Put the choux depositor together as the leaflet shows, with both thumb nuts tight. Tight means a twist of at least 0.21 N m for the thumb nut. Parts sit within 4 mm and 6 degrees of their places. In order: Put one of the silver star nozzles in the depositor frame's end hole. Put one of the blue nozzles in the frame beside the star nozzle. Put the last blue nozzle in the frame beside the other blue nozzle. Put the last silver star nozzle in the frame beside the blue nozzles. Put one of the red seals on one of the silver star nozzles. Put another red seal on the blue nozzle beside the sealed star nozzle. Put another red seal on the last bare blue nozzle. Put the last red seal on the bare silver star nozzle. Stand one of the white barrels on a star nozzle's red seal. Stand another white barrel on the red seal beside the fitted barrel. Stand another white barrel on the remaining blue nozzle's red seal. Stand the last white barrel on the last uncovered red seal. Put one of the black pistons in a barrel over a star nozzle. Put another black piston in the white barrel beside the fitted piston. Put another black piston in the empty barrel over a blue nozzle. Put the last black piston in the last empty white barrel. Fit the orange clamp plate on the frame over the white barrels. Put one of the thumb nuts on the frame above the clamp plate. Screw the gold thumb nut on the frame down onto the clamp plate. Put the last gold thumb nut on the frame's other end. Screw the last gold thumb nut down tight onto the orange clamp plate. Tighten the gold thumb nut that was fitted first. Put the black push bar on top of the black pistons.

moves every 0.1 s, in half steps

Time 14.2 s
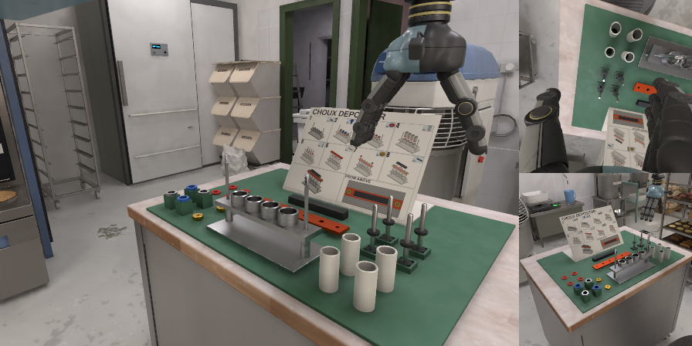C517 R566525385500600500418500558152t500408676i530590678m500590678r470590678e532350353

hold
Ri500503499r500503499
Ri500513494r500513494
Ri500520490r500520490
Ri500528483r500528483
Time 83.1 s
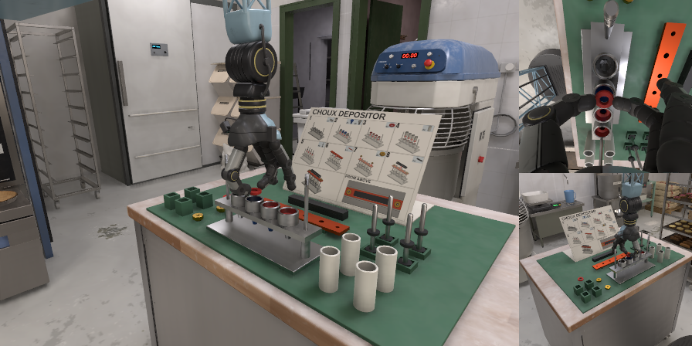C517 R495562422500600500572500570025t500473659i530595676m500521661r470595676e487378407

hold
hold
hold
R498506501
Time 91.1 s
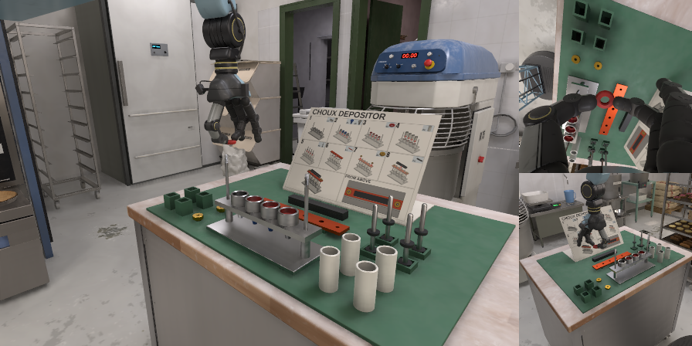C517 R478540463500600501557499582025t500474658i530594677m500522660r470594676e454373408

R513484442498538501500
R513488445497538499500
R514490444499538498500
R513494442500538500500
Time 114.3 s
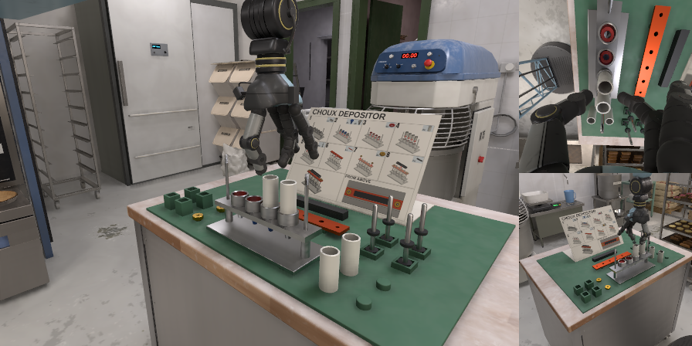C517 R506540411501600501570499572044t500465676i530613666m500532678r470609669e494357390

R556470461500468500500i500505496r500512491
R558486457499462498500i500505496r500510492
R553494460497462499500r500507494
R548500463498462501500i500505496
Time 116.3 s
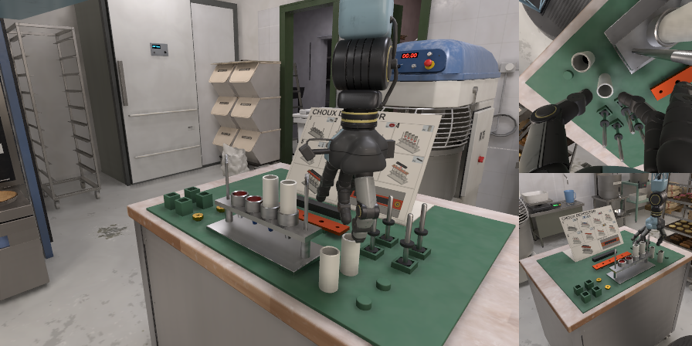C517 R541565385500600501493499600045t500465676i530617664m500533678r470624657e536380380

R500504500i500505496
R499512498i500505496
R499522498i500505496
R500528500i500503497
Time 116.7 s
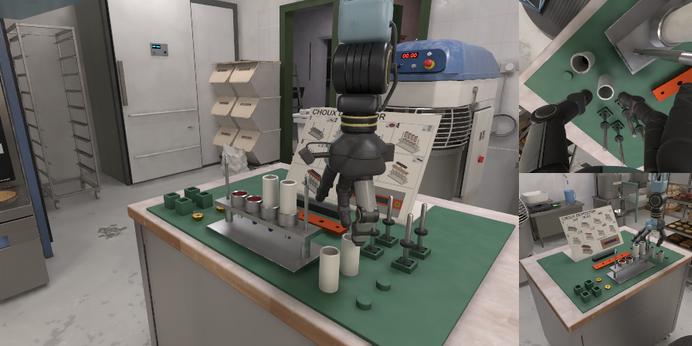C517 R541566385500600501493499600045t500465676i530622659m500533678r470624657e536382381

R500532500t500503500m500497500
R500530500t500505500m500495500
R500522500m500495500
Rt500505500m500495500
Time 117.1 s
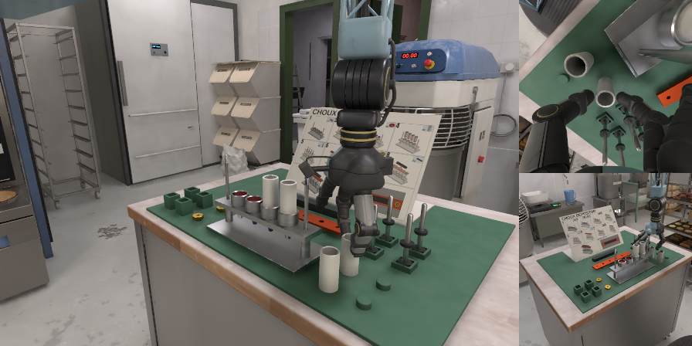C517 R541573385500600501493499600037t500469676i530624657m500529678r470624657e538388383

Rt500505500m500495500
Rt500501500m500498500
Rt500505498i500497503m500491497r500497503
Rt500510497i500493506m500483494r500493506
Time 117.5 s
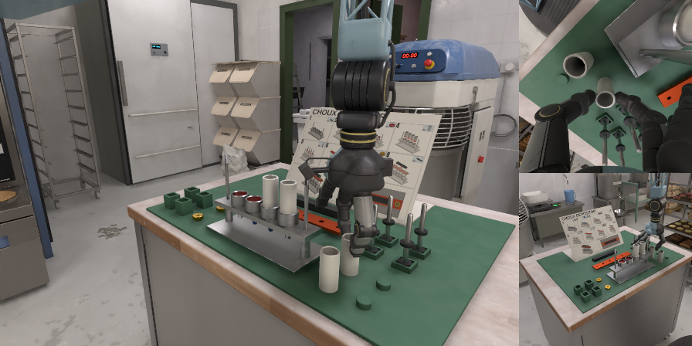C517 R541573385500600501493499600030t500472675i530624658m500525678r470623658e538388383

Rt500514495m500479492r500493506
Ri500492506r500492506
Rt500514496i500492506m500480493r500492506
Ri500492506r500492506
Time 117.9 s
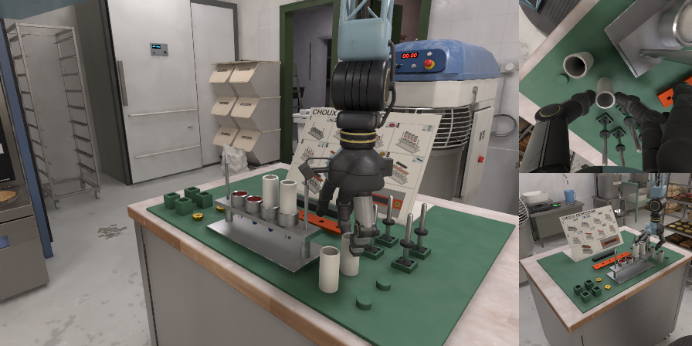C517 R541573385500600501493499600028t500473675i530614666m500524677r470613666e538388383

Ri500492505r500492505
R500498500i500492505r500492505
R500482500i500492505r500492505
R500462500i500492505r500492505
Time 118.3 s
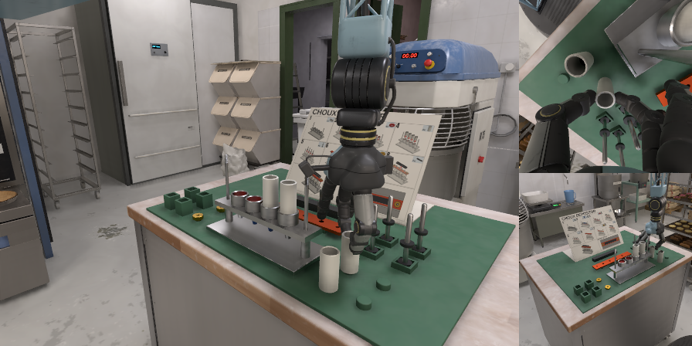C517 R541571385500600501493499600028t500473675i530604672m500524677r470604672e537387383

R498432501
R496408500
R494390506498502501500
R489384509498504501500
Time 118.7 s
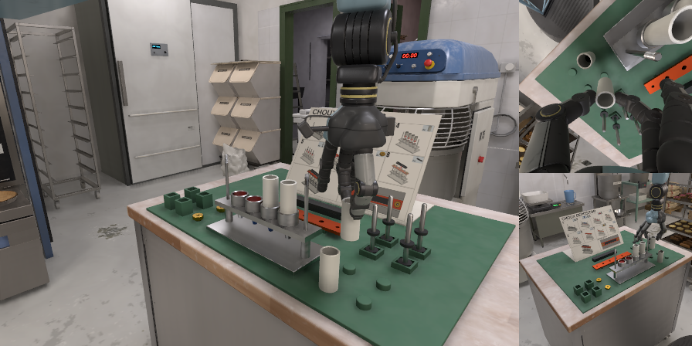C517 R540552386500600501494499600028t500473675i530600675m500524677r470599675e533370376

R482384516498506501500
R472386522500510500500
R461394532500518500500
R449404539499524503500
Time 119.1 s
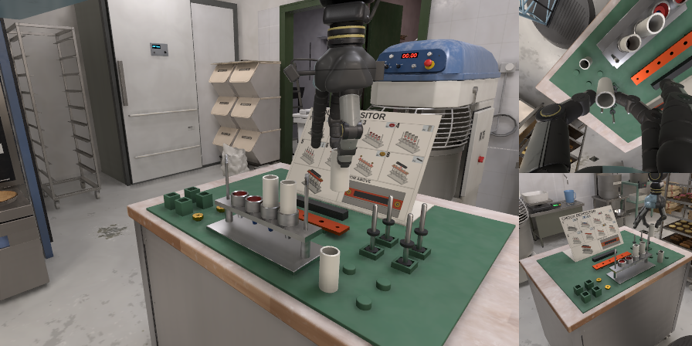C517 R534529391501600501504499600028t500473675i530600675m500524677r470599675e520350367

R441424549499532503500
R437446554498538501500
R435468555498540501500
R435482555500540500500
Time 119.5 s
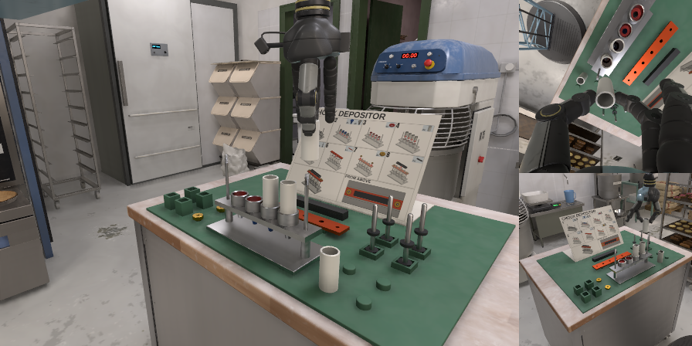C517 R521519401501600500529499596028t500473675i530600675m500524677r470599675e504341368

R439496550500540500500
R439504550501540502500
R437512551501538502500
R434524553500538500500
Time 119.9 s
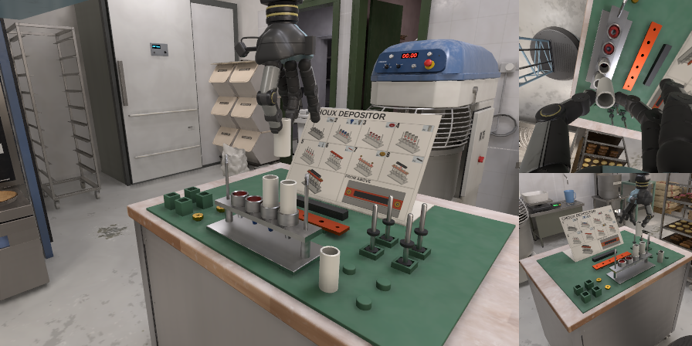C517 R510520410500600501552499585028t500473675i530600675m500524677r470599675e492342375

R432544554500536500500
R432564554500532500500
R449586543500522500500
R464596529500514500500
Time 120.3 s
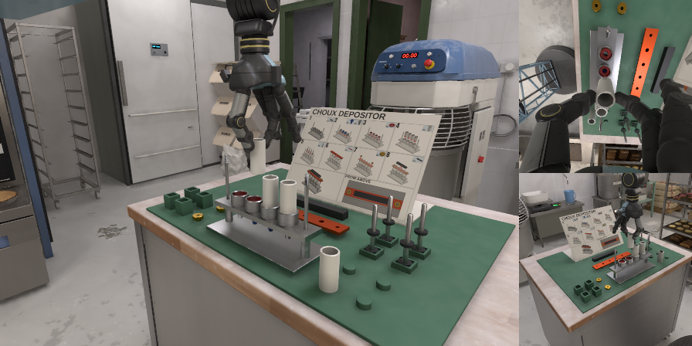C517 R497532420501600500570500572028t500473675i530600675m500524677r470599675e482352390

R482584513
R492562505503502501500
R500532500
hold
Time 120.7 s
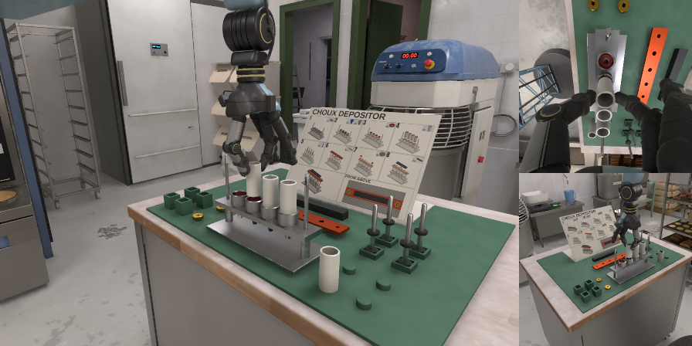C517 R495546422500600500572500569028t500473675i530600675m500524677r470599675e484364399

hold
hold
hold
R499504498502500499500
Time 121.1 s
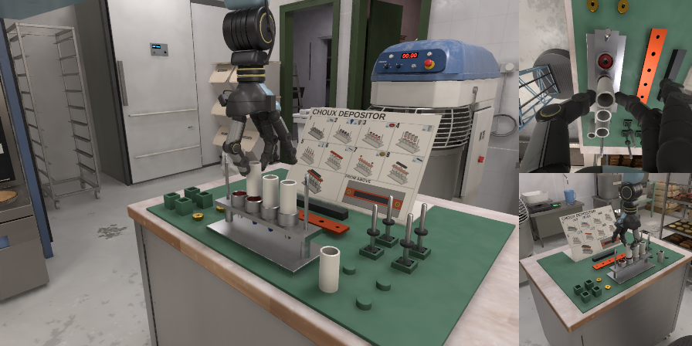C517 R495546422500600500572500570028t500473675i530600675m500524677r470599675e484364399

R498510497
R498516497
R499520498
R500520500
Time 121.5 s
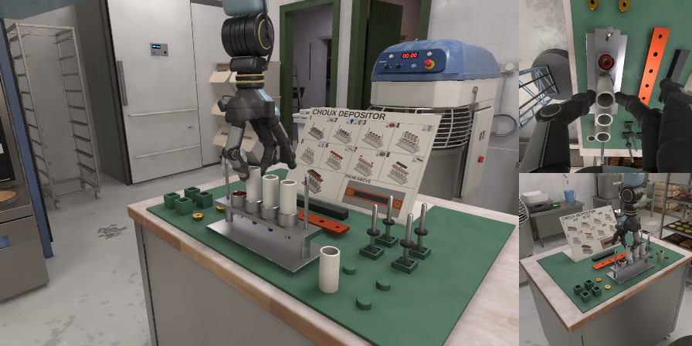C517 R495549422501600501572499570028t500473675i530600675m500524677r470599675e485366400

R500518500
R500510500
hold
hold
Rt500510497m500484495
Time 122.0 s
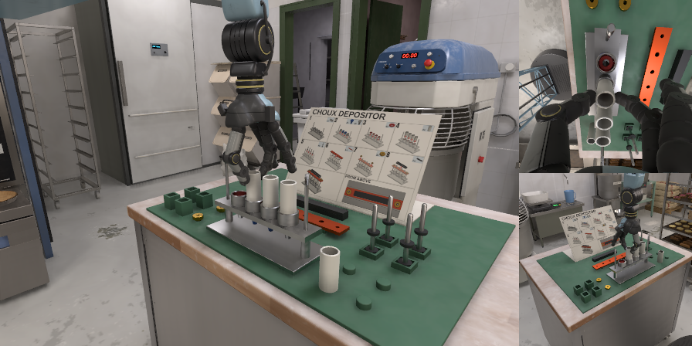C517 R495551422501600501572499570028t500473675i530600675m500524677r470599675e485368401

Rt500503499m500495499
R502498499t500499500m500501500
hold
R500498500t500499500
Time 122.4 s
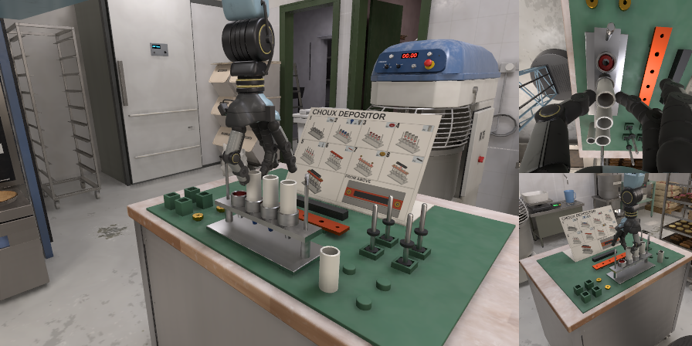C517 R495551422501600501572499570031t500472675i530600675m500526678r470599675e486368401

R500494500
R500474500t500498500m500501500
R502452496t500494500i500505497m500506500r500505497
R509436485t500493500i500514491m500507500r500514491
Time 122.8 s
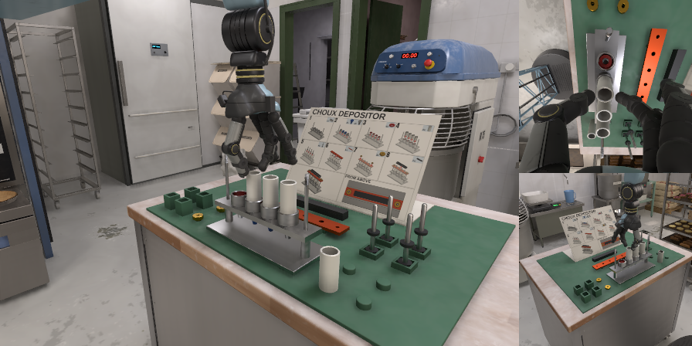C517 R495544422501600501572499570038t500468675i530602673m500529678r470602674e484364399

R520434468499500498500t500496500i500519487m500505500r500515491
R538444443m500502500r500515490
R555458421498498501500i500512491r500513490
R564474406498496501500i500507494r500508493
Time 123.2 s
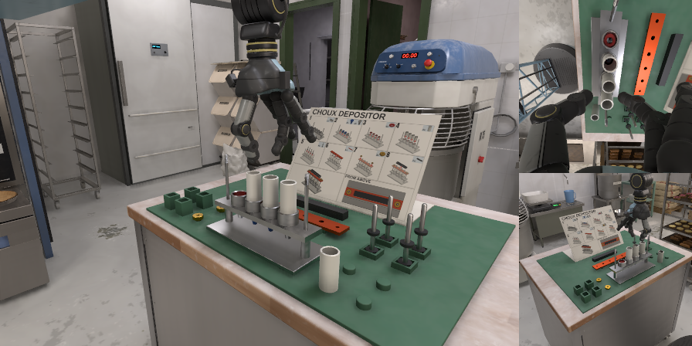C517 R503534409501600501571498570044t500466675i530621660m500533678r470620661e488353388

R569486403498494501500i500505496r500506495
R566498402498494501500r500504496
R564508403498494501500i500504496
R564524406500494500500i500502498
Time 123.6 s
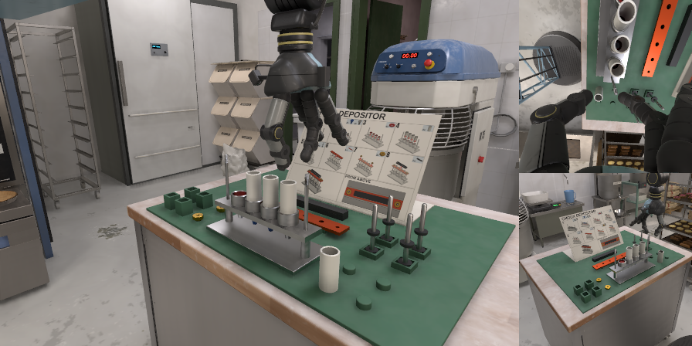C517 R517534390501600501568499574044t500466675i530623658m500533678r470621660e505350378

R561542413500494500500r500504496
R551566423i500503497
R544584438
R530598458
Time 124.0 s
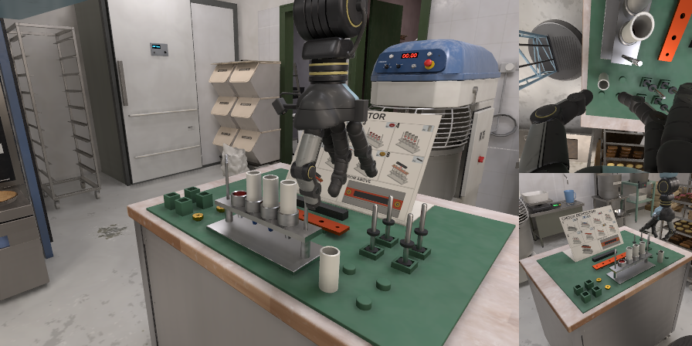C517 R527548375501600501566499575044t500466675i530622659m500533678r470621660e525361374

R521602473500498500500
R508586486
R503562493
R499530498
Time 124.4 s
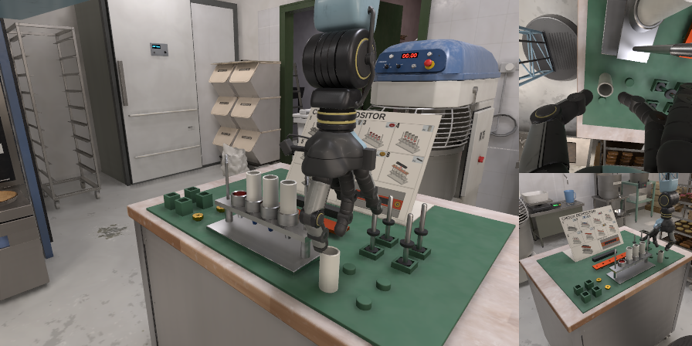C517 R529564373500600501565499576044t500466675i530622659m500533678r470621660e536379379

hold
hold
hold
R500500500
R501504502
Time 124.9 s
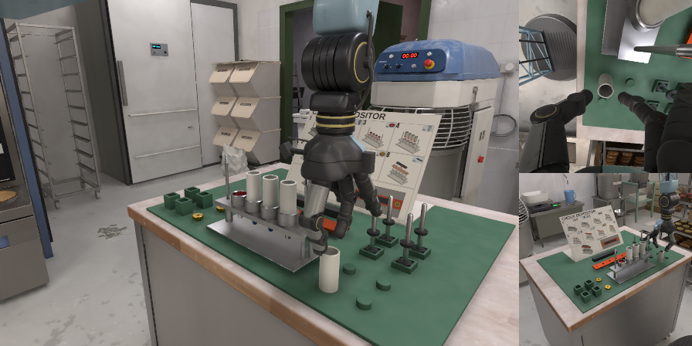C517 R529564372500600501565499576044t500466675i530622659m500533678r470621660e536380379

R501514502
R501522502
R500530500
R500532500t500503500i500502498m500497500r500503497
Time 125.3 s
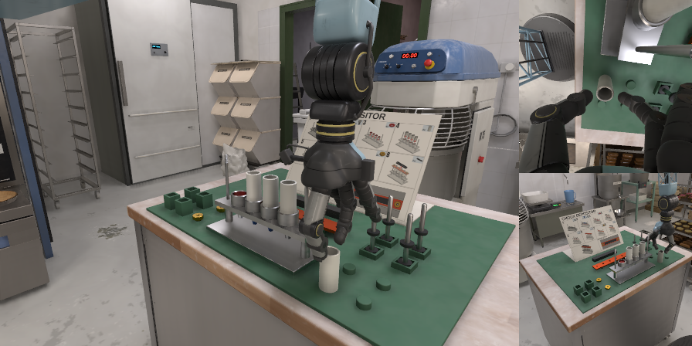C517 R529567373500600501565499576044t500466675i530622659m500533678r470621660e537384381

R500530500t500504500m500495500
R500522500t500504500
Rt500504500i500503497m500495500r500504496
Rt500504500m500495500
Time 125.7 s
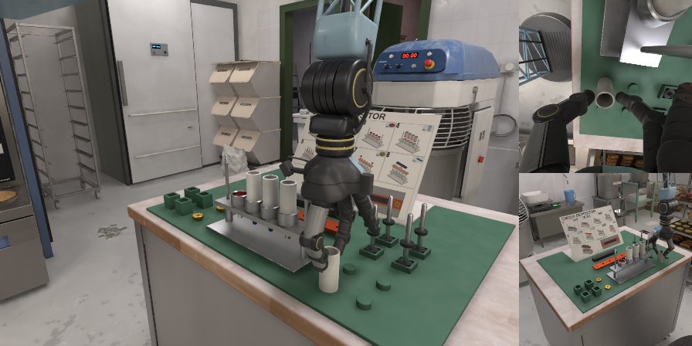C517 R529573373500600501565499576035t500469675i530621660m500528678r470620661e539389382

Rt500504500
R499500498t500502500i500503497m500496499r500504496
Rt500507498i500500499m500488496r500501499
Rt500512496i500496503m500480492r500497502
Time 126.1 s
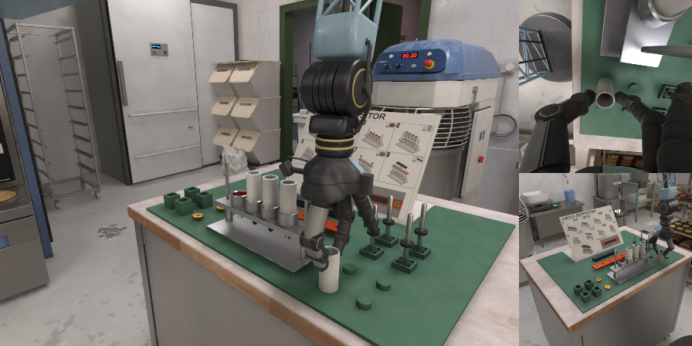C517 R529573373500600501565499576030t500471676i530620662m500525678r470619662e539389382

Rt500513495i500494505m500480492r500494504
Rt500514496i500495504m500480493r500494504
Rt500514496i500496503r500497502
hold
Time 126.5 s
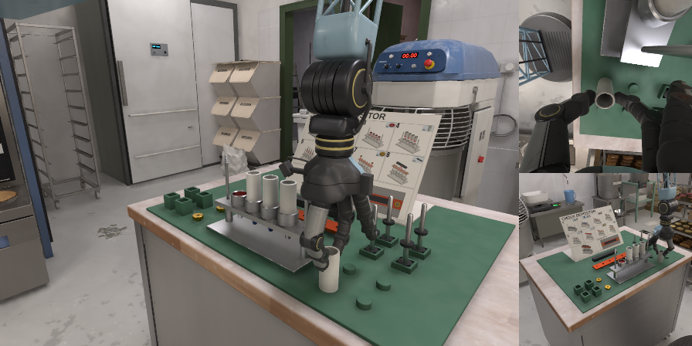C517 R529573373500600501566499576028t500472675i530612667m500524677r470608670e539389382

R500496500i500497502r500502499
R500482500
R500462500
R499432503i500499501m500479493r500501499
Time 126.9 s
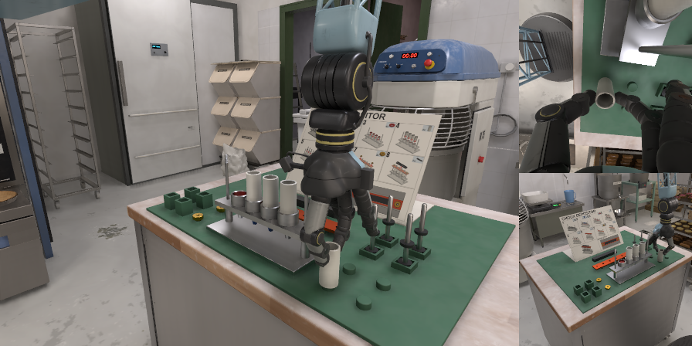C517 R529571373500600501565499576028t500473675i530609670m500524677r470607671e538385381

R497408502
R494392509
R490388514
R484388524498502501500
